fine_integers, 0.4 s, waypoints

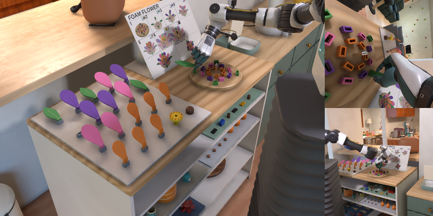R 419 -506 58, 50 2 -87, -4 100 0, 4, tips 16 33 124, 16 59 125, 6 45 63, -10 42 56, -22 42 51. Base. Camera 338 793 774, 15 -79 -59, -99 -17 -2
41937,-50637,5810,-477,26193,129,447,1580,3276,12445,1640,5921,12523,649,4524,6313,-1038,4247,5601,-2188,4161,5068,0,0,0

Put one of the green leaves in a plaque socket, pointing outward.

42046,-50652,5549,-378,26520,22,0,1639,4171,12219,1766,5026,12223,645,4520,6319,-1061,4274,5594,-2128,4120,5125,24,3,-5
